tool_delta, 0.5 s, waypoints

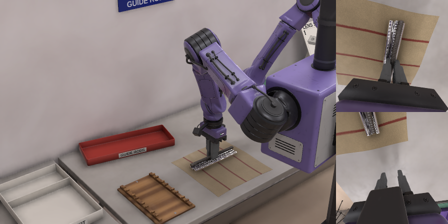R 298 954 1692, 0 100 0, -59 0 81, 32. L 143 986 1549, 0 100 0, -59 0 81, 12. Base. Camera 1815, -1 46 89, 100 2 0

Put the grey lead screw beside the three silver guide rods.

L501499501500500500515 B500500500
